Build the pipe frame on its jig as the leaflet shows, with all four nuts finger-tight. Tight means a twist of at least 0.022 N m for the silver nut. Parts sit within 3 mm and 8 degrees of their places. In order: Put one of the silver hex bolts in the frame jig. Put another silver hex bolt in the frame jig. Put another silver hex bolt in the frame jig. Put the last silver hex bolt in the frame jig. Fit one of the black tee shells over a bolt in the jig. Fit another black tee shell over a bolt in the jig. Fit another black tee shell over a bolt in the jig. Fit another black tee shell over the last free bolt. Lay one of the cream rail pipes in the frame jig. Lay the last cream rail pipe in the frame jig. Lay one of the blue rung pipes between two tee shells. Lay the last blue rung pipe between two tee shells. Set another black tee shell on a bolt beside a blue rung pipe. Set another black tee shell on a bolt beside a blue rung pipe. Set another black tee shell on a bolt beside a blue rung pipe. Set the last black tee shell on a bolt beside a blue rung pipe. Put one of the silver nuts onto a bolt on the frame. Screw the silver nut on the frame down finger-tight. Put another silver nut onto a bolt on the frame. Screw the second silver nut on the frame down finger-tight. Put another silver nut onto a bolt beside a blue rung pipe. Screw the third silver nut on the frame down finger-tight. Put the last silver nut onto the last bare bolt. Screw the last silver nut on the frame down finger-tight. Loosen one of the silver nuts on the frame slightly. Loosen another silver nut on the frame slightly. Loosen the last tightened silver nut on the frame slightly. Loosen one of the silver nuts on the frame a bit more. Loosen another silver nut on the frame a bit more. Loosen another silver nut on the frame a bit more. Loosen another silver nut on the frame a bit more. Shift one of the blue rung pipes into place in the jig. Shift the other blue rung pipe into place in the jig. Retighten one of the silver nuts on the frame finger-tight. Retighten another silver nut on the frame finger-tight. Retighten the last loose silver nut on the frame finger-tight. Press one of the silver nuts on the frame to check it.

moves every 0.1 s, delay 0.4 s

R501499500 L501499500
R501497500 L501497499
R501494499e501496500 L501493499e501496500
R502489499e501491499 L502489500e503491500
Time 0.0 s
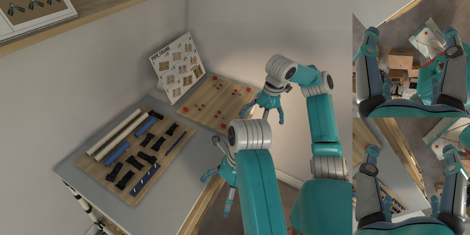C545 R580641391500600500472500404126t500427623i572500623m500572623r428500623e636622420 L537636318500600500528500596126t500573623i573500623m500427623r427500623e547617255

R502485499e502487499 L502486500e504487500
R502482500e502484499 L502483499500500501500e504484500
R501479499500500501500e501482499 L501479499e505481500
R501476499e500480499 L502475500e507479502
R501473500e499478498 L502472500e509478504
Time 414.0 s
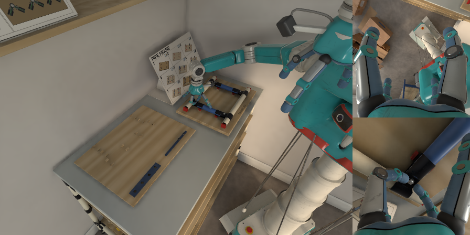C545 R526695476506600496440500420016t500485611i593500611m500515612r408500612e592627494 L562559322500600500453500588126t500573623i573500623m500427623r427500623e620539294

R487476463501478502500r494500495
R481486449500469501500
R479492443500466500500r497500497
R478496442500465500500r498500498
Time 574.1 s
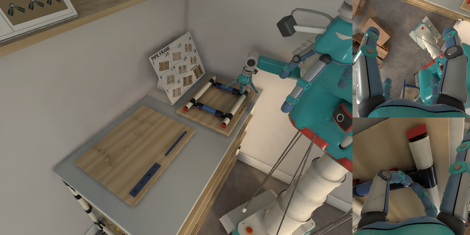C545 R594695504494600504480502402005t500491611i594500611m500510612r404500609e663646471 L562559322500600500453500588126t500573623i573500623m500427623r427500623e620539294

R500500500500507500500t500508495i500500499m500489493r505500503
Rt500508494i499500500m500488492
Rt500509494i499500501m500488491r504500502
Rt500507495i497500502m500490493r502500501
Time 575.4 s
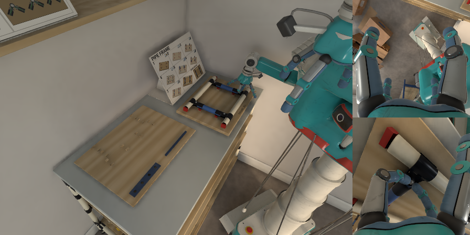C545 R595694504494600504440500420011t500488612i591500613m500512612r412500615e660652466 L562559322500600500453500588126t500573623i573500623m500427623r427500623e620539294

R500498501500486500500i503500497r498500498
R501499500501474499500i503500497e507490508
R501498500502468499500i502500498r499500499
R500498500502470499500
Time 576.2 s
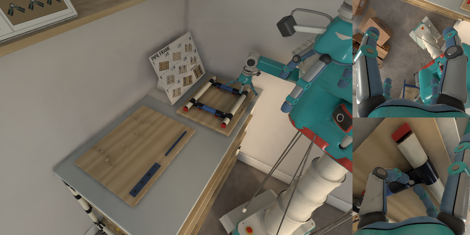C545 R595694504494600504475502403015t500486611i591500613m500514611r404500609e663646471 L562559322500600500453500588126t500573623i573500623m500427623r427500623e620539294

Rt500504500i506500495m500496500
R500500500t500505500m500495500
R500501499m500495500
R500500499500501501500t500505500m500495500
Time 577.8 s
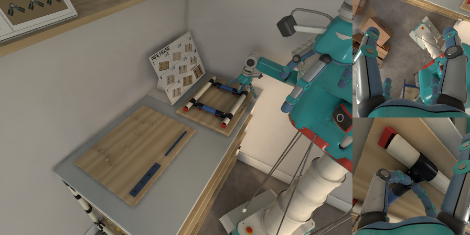C545 R594695504494600504435499424006t500490611i592500612m500510611r410500614e659652465 L562559322500600500453500588126t500573623i573500623m500427623r427500623e620539294

Rt500502499i501500500m500497498r499500500
R500498501t500499500m500501500r498500499
Rt500498500m500502500
R500497501t500496500m500504500r498500498
Rt500496500i501500499m500504500
Ri504500497r494500495
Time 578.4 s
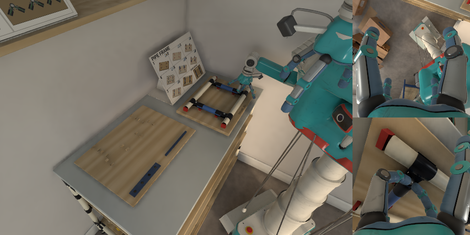C545 R594695504494600504434499425006t500490611i589500615m500510611r412500615e659653465 L562559322500600500453500588126t500573623i573500623m500427623r427500623e620539294

Ri505500496r495500496
Ri505500496r495500496
Rt500496500i503500497m500504500r495500496
Rt500494500i502500498m500506500
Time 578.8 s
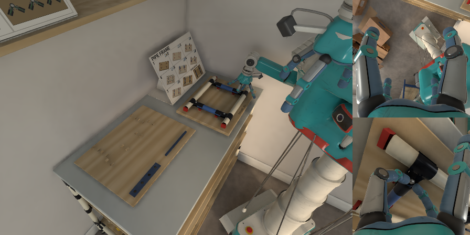C545 R594694504494600504434499425014t500486611i590500614m500513611r413500616e659652466 L562559322500600500453500588126t500573623i573500623m500427623r427500623e620539294

Rt500495500i502500498m500505500
Ri502500498r497500497
R501496500r497500497
R501484500499500500500i503500497e498499504
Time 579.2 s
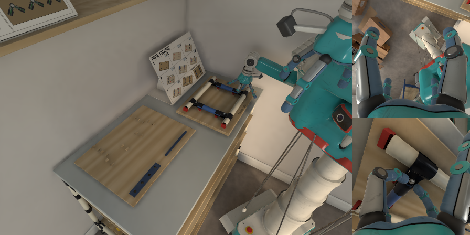C545 R594694504494600504434499425019t500484611i594500610m500516611r410500614e659652466 L562559322500600500453500588126t500573623i573500623m500427623r427500623e620539294

R500468500499500499500r497500498e502488516
R499452500498500497500e508467535
R500444500498500496500r497500497e508455542
R500452500498500497500r496500496e505461533
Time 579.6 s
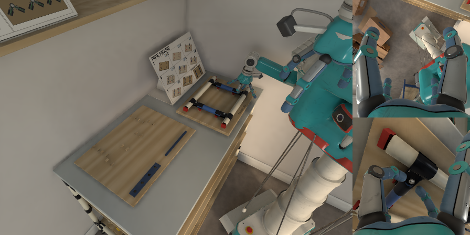C545 R595693504494600504434499425026t500480611i593500611m500520611r409500613e659652466 L562559322500600500453500588126t500573623i573500623m500427623r427500623e620539294

R500468499498500498500e500476520
R500483500
R500494500
hold
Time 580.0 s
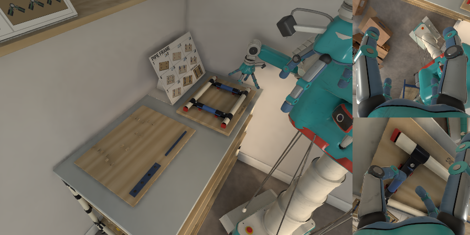C545 R594673504499600502434500425027t500480611i593500611m500520611r407500611e661637481 L562559322500600500453500588126t500573623i573500623m500427623r427500623e620539294

hold
hold
R500512501500508501500t500504500i503500497m500496500
R500527501501516502500t500505500m500495500
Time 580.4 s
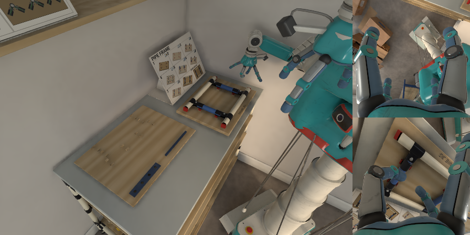C545 R594667504500600500434500425027t500480611i593500611m500520611r404500608e661634483 L562559322500600500453500588126t500573623i573500623m500427623r427500623e620539294

R501540501501523503500t500505500m500495500
R501546500501527504500t500502499m500496498r501500501
R500539499501523503500t500507495i501500499m500488492r502500502e498526473
R500527499501516502500t500502499i503500497m500496498r500500501
R500513500501508501500t500504497i501500499m500493496r503500503
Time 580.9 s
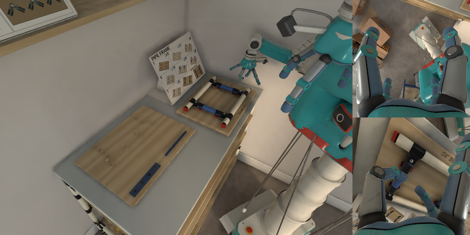C545 R594675504498600501423499437020t500484611i593500611m500516611r404500608e662640477 L562559322500600500453500588126t500573623i573500623m500427623r427500623e620539294

Rt500497503i503500497m500506504r499500499
hold
R500498500500500501500m500506504
Rr497500497
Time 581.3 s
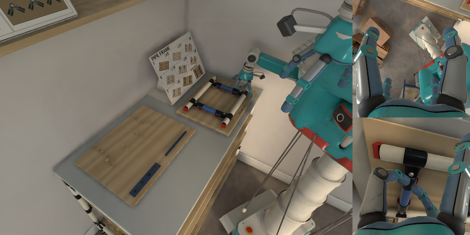C545 R594691504495600503407496463007t500488609i592500612m500509607r404500609e661648469 L562559322500600500453500588126t500573623i573500623m500427623r427500623e620539294

R501499500500500500500
Ri506500495r494500495
hold
R500498500i506500495
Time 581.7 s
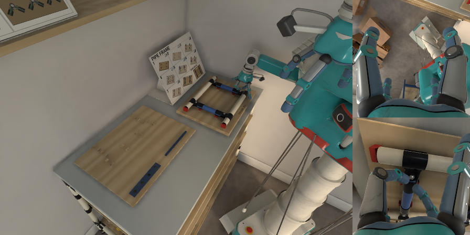C545 R594691504494600504407496464014t500486611i592500613m500514611r406500610e661649469 L562559322500600500453500588126t500573623i573500623m500427623r427500623e620539294

Ri505500495r499500499
hold
hold
Ri503500497
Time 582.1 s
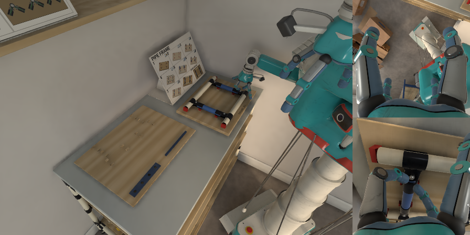C545 R595691504494600504407496464015t500486611i596500609m500514611r401500606e661649469 L562559322500600500453500588126t500573623i573500623m500427623r427500623e620539294

hold
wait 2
R500506500
R500512499500499500500
R500508499
